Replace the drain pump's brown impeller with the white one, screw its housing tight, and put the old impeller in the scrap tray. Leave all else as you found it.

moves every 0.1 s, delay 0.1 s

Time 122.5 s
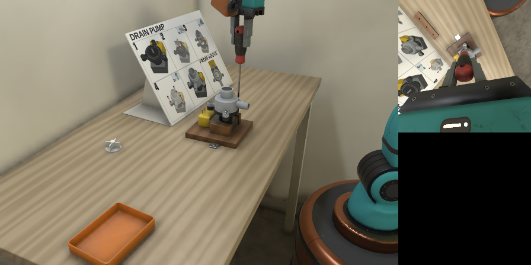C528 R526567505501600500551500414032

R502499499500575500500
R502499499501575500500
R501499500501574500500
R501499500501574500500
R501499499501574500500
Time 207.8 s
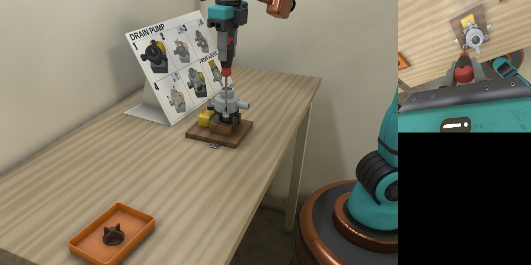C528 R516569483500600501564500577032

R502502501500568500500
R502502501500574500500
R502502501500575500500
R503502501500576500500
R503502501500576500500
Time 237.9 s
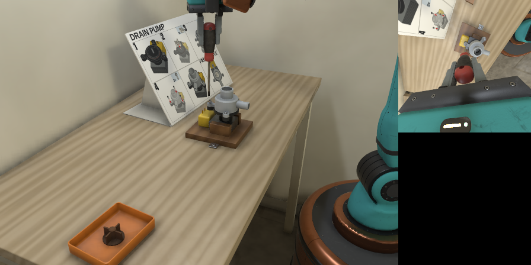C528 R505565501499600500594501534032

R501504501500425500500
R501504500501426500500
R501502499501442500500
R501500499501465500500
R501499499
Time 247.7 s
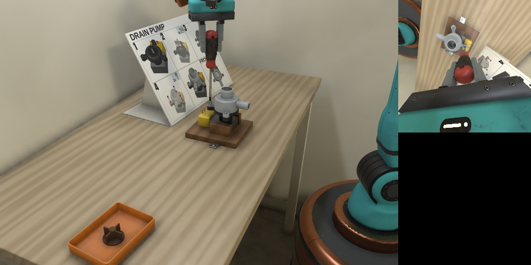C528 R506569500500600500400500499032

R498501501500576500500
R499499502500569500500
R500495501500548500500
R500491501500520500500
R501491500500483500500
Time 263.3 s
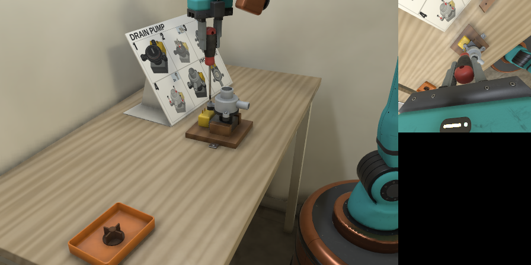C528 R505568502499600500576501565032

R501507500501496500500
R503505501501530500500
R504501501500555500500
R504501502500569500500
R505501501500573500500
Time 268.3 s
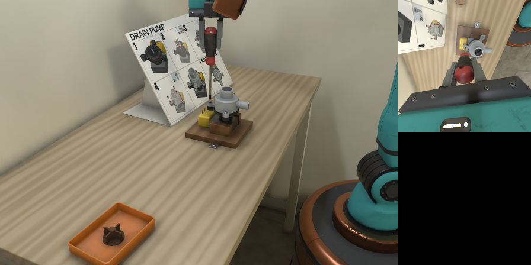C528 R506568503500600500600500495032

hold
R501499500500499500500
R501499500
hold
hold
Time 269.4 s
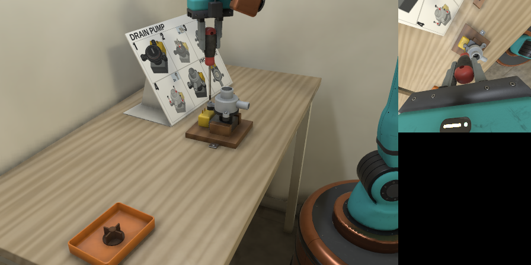C528 R505568502500600500585501552032

R501507499501481500500
R502505501501517500500
R503502502500546500500
R503501502500565500500
R504501502500572500500
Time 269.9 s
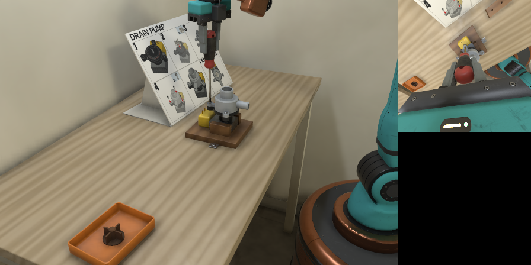C528 R505570502499600500585500553032

R505501501500574499500
R505501501500575500500
R505501500500576500500
R505501499500576500500
R505501498500575500500
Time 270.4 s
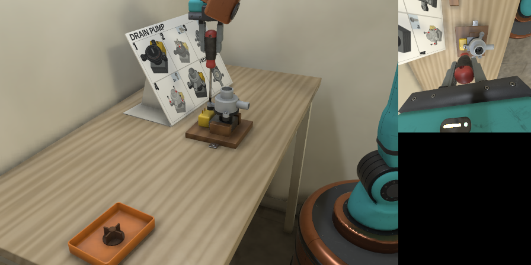C528 R507570502500600501590500457032

R504501497500575500500
R504501497500575500500
R503501496500576500500
R502501496499576500500
R501501496499576500500
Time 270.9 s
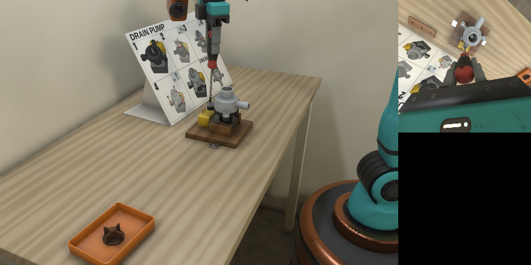C528 R508570501500600501510501401032

R500501496499575500500
R499501496500575500500
R499501497500575500500
R498501497500576500500
R498501498499576500500
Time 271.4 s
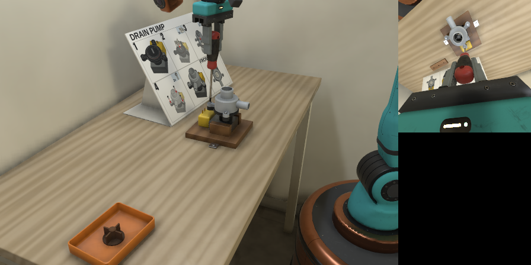C528 R507570500500600500421500439032

R497501499499576500500
R497501499499575499500
R497501500500575499500
R497501501500575499500
R497500502500572499500
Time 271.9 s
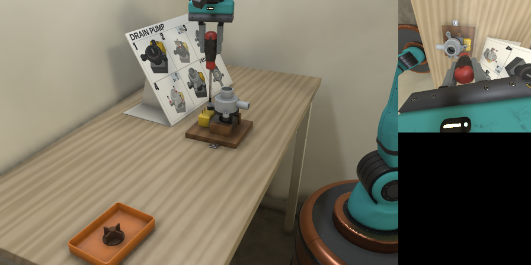C528 R506570499500600500406500535032

R498496502499553500500
R500492501500528500500
R502491500500491500500
R504493499500460500500
R504496498500438500500
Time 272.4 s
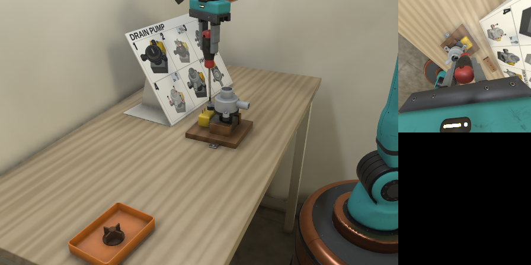C528 R505569500500600500432500573032

R504498499500429500500
R504498499500427501500
R505498500500426501500
R505499501500426501500
R505499502500426500500
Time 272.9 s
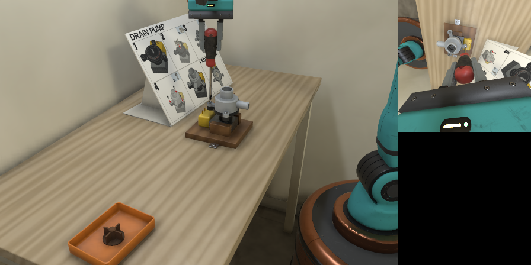C528 R506568499500600500401500486032

R504499502500426500500
R503498503499426500500
R503498503499425500500
R502498504499425500500
R502499504500425500500
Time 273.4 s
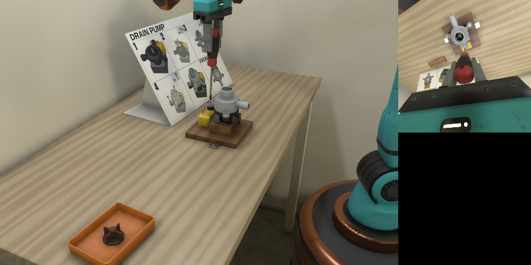C528 R507568500500600500460500409032

R501499504500426500500
R500499504500426500500
R499498504500426500500
R498498503500425500500
R498498502500425499500
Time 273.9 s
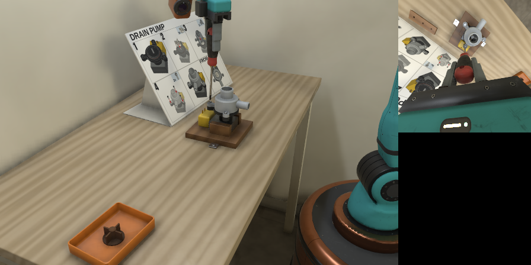C528 R507568502500600501557501418032

R498499501500425499500
R498499501500432499500
R499499501500453499500
hold
hold
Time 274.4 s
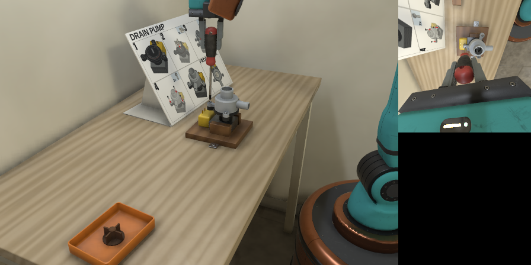C528 R506568503500600500600500492032

R501499500500497500500
hold
hold
hold
R499499499500477500500
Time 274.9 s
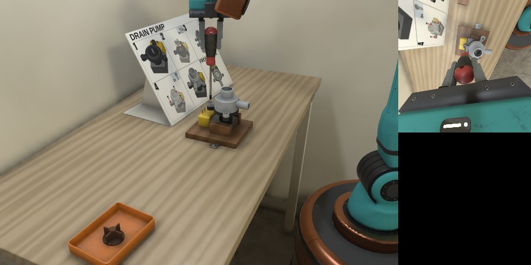C528 R506568503500600500600500497032

R498499499500455500500
R497500498500436500500
R498500498500429500500
R499503498500441500500
R500506499500462500500
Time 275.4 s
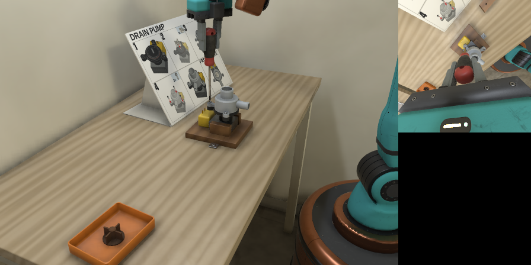C528 R505569502499600500576501565032

R501507500501497500500
R502504501501530500500
R503502501500555500500
R504501502500568500500
R504501502499574500500
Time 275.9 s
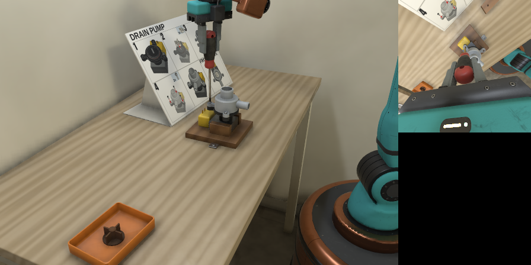C528 R505570502500600501593500538032

R505502501499575500500
R505502500500576500500
R505502499500576500500
R505502498500576500500
R504502498499576500500
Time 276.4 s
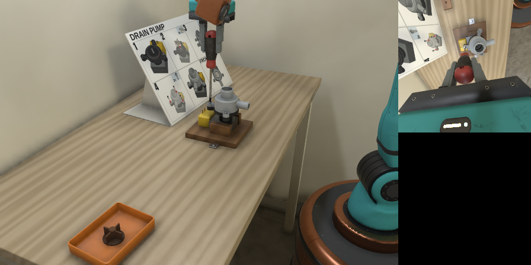C528 R507570502500600501580501440032

R504502497499575500500
R503502496499575500500
R502502496500575500500
R501502495500576500500
R500502496499576500500
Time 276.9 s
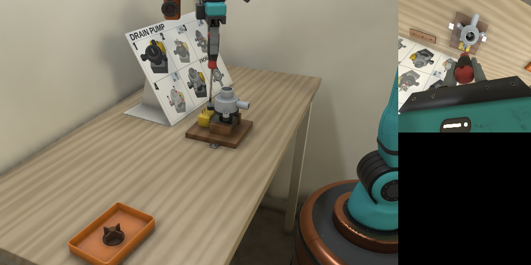C528 R507570501500600501491501400032

R500502496499576500500
R499502496499576500500
R498502497500576500500
R498502497500576500500
R497502498500576500500
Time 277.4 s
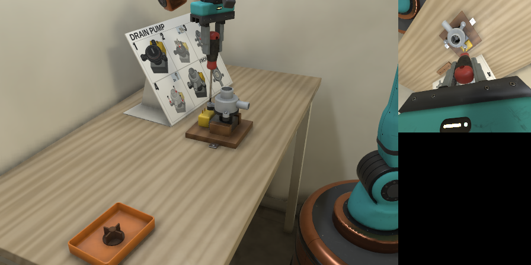C528 R507570500500600500410500455032

R497503499500576500500
R497503500500576500500
R497503500499562500500
R499503500499541500500
hold
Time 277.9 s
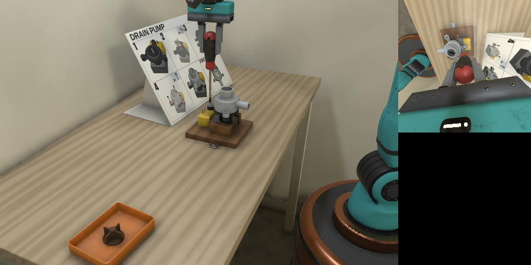C528 R506570499500600500409500541032

hold
hold
hold
R500501500
R500494500
R500487500500499500500
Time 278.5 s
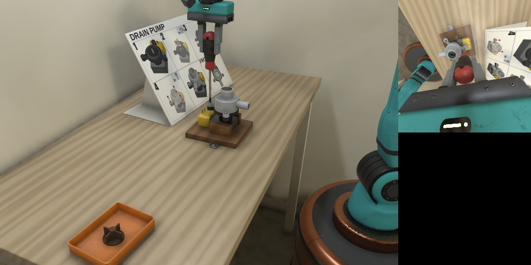C528 R505570499500600500411500546032

R502484501500480500500
R505482502500458501500
R507485505500439501500
R507492508500430500500
R509494511500428500500
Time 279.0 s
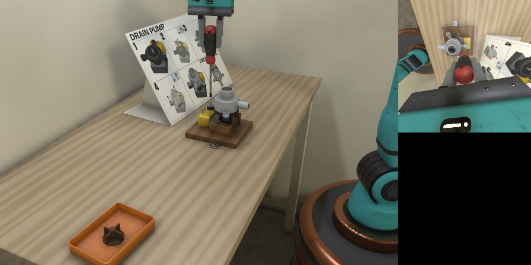C528 R506566500500600500400500504032

R511494513499428500500
R513494515499429500500
R514495515499430501500
R516496515500430501500
R518496514500430501500
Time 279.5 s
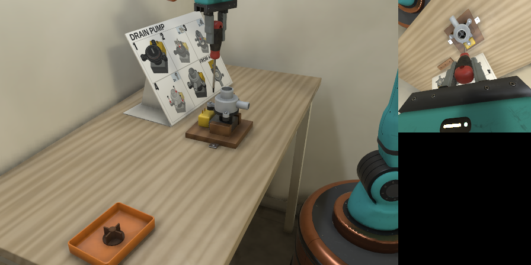C528 R510564505501600500440500420032

R520496512500430500500
R521497510500429500500
R522498507500428499500
R522499504500427500500
R520500500500425499500
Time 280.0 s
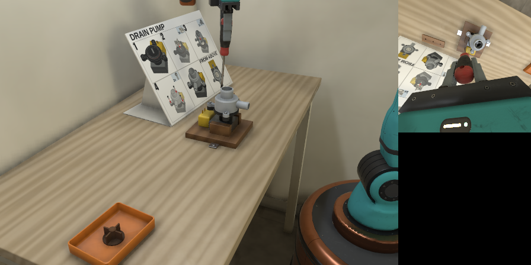C528 R518563510500600500533501406032

R517500497500424499500
R515500494500423499500
R512501493500423499500
R509502492500423499500
R506503491500423500500
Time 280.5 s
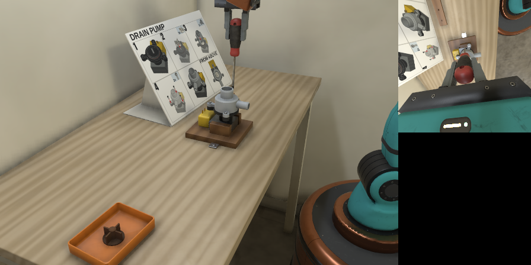C528 R524564508500600501598500481032

R504503492500423500500
R502504493500423500500
R501504495500423499500
R500505496500427499500
R500503497500446500500
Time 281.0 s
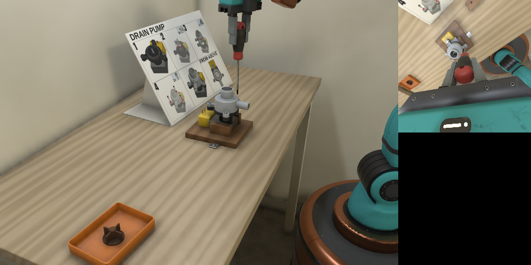C528 R525566506499600500565501576032

hold
hold
R501499500501496500500
hold
hold
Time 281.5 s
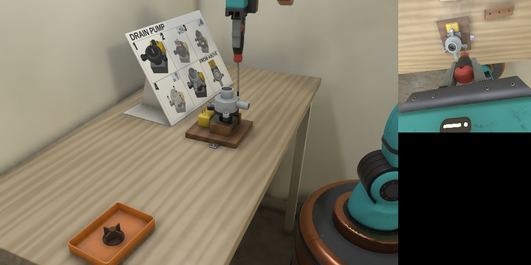C528 R525567505500600500533500594032

hold
R501499500
R501501500
R501505500
R501508500500503500500
R502507501500523500500
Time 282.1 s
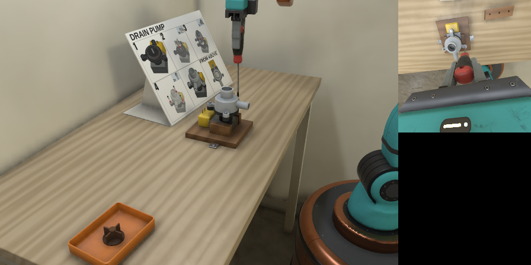C528 R524568505500600500533500594032

R503504502500546500500
R504502503500564500500
R504502503500572500500
R504502503500574500500
R505502502500574500500
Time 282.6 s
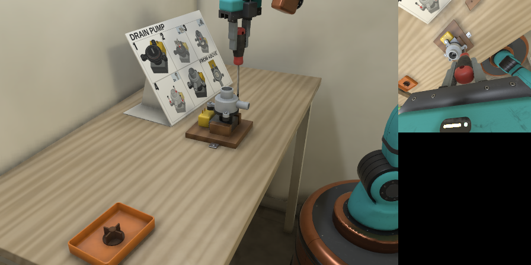C528 R525569506500600501589500545032

R505502501500574500500
R506502500500574500500
R505502499500575500500
R505502498500575500500
R505502498500575500500
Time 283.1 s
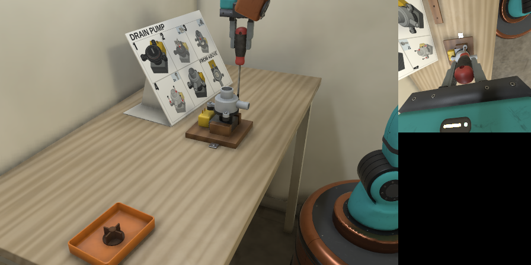C528 R527569506500600501585500448032

R504502497500574500500
R504502497500574500500
R503502496500574500500
R502502496500575500500
R501502496500575500500
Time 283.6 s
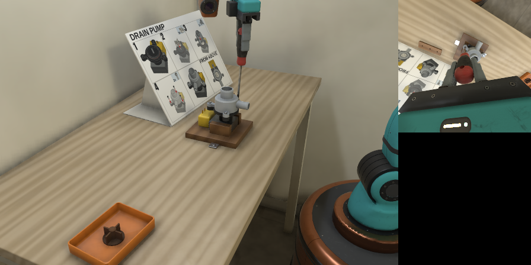C528 R528569505500600500501500400032

R500502496500575500500
R499502496500574500500
R499502496500574500500
R498501497500574500500
R497501497500574500500
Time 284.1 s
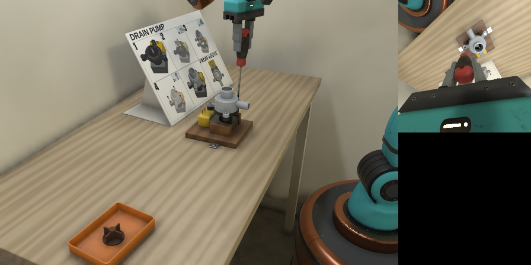C528 R527569503500600500416500446032

R497500498500575500500
R497501499500575499500
R497501500500575500500
R497501501500574500500
R497500502500573499500
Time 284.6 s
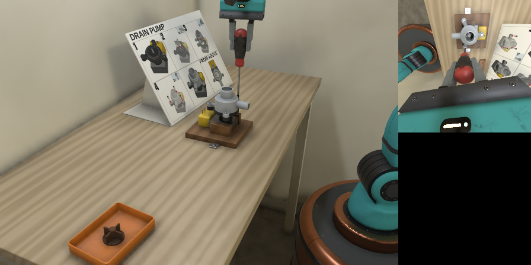C528 R526569503499600500410499543032

R498497502500558499500
R499492501
R501490500500500500500
R503491499500467500500
R504496498500443500500
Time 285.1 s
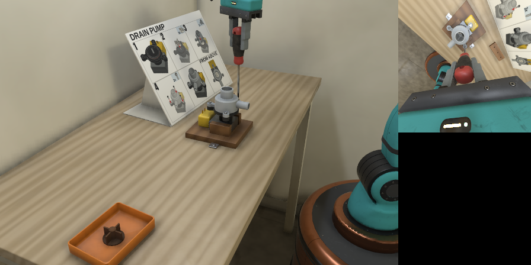C528 R525567503500600500432500573032

R504498498500432500500
R505499499500428501500
R505499500500427501500
R506499501500426501500
R505499501500426500500
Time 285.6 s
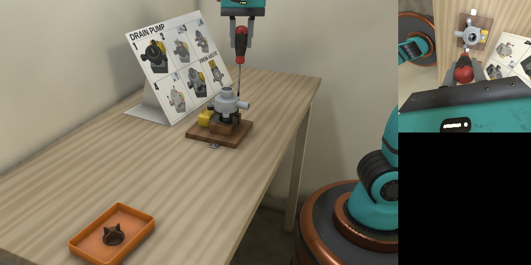C528 R527567503500600500401500486032

R505499502500425500500
R504499503499425500500
R504498503499425500500
R503498504499426500500
R502498504500426500500
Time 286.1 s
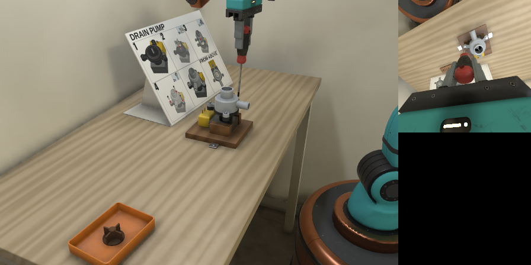C528 R528567504501600500461500408032

R501499504500426500500
R500499504499426500500
R499499504499426500500
R498498504499426500500
R498498503500426500500
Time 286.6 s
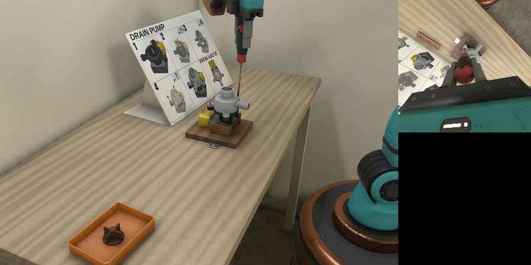C528 R527567506500600500557500418032

R498499502500425500500
R497499501500428500500
R498499501500446499500
R499499501500468499500
hold
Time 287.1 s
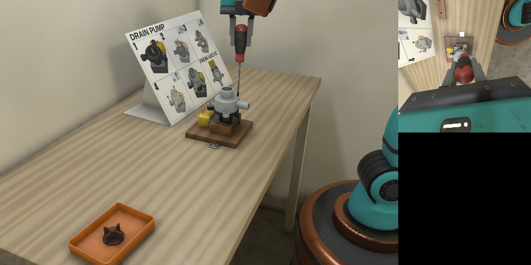C528 R526567506500600500599500489032

hold
hold
hold
R499499499500477500500
R498499499500454500500
R497500498500435500500
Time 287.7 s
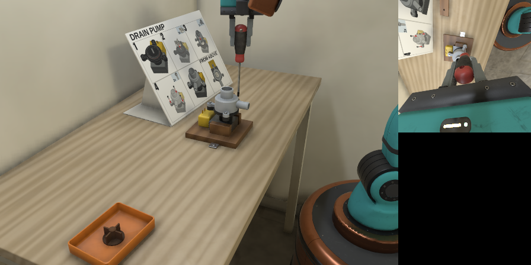C528 R526567506500600500600500503032

R497500498500429500500
R498502498500441500500
R499506498500463500500
R501506499501497500500
R503505501501530500500
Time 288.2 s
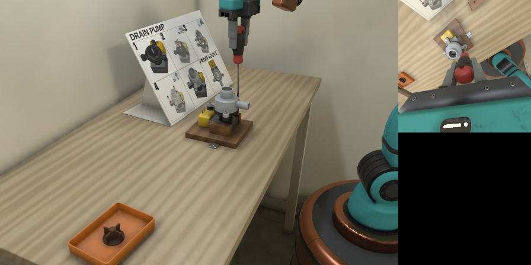C528 R525569506500600500570500571032

R504502502500555500500
R505501502500568500500
R505501501500573500500
R506501500500575500500
R506501499500575501500
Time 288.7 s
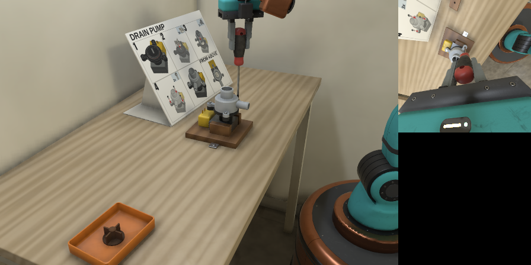C528 R526569506500600501600500505032

R506501499500575501500
R505501498500575500500
R504501497500575500500
R503501497500575500500
R503501496500575500500
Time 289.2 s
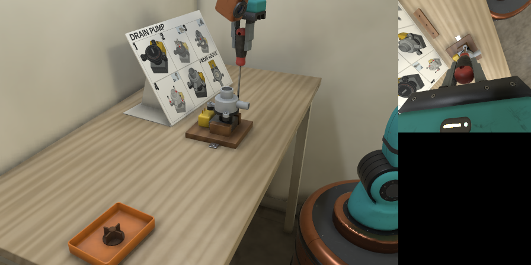C528 R527569506501600501556500417032

R502501496500575501500
R502501495500575500500
R501501495500575500500
R500501495500575500500
R499501496500575500500
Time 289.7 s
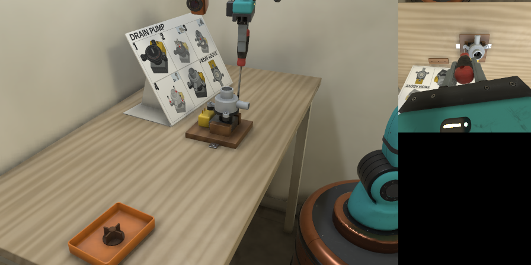C528 R528570504501600500459500409032

R498501496500576500500
R497501497500576500500
R497501497500575500500
R496501499500575500500
R496501500500575500500
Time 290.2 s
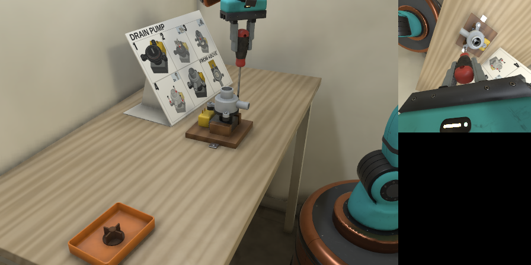C528 R526570503500600500401500487032

R497501501500575500500
R497501502500575500500
R498499502500565500500
R499494501500544500500
R501491500500512500500
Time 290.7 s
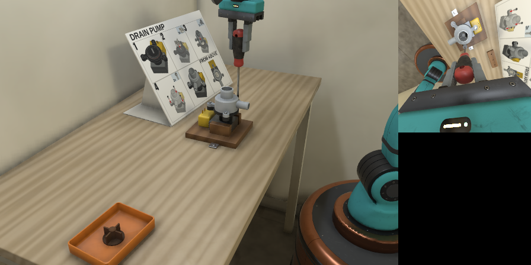C528 R525570503500600500433500575032

R502491499500477500500
R504494498499450500500
R504497498499434500500
R505498499500428500500
R505498500500426501500
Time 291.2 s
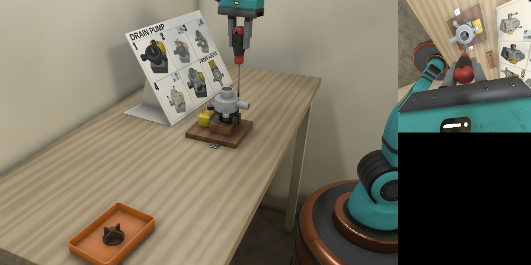C528 R525568503501600499409501541032

R506499501500426501500
R505499501500426501500
R505499502500426501500
R504498502500426500500
R504498503499426500500
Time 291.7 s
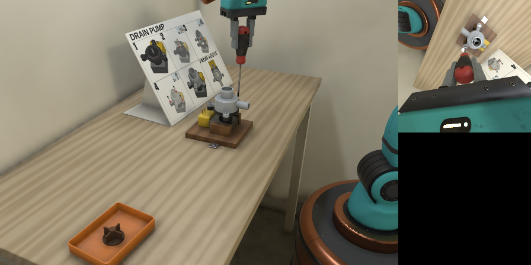C528 R527568503500600501417501444032

R503499504499425500500
R503499504499425500500
R502499504500425500500
R501498504500426500500
R499498504500426500500
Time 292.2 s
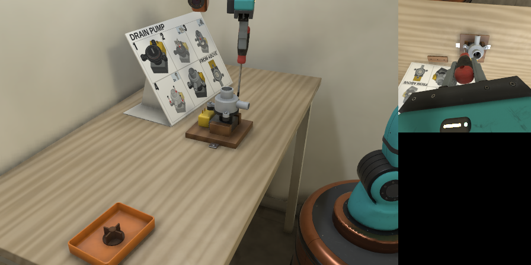C528 R528568505500600501504501400032

R498499504499426500500
R498499503499426500500
R498499503500426499500
R498499502500426500500
R498499501500439499500
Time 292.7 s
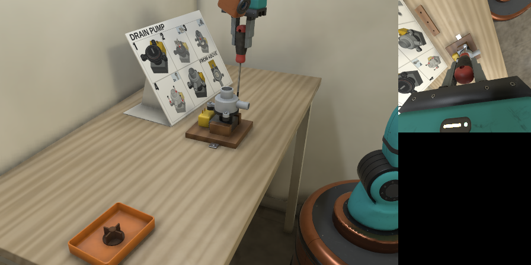C528 R527567506499600500587501451032

R499499500500461500500
hold
R500499500
hold
hold
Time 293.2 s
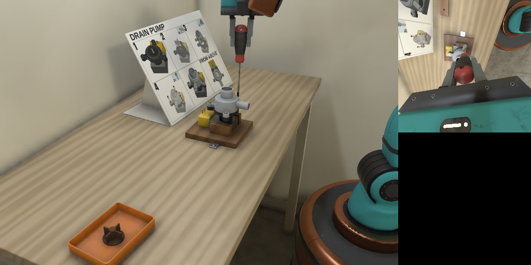C528 R526568506499600500600501493032

R501499500500496500500
R500499500500477500500
R499499499500455499500
R498500499500438499500
R497500498500430499500
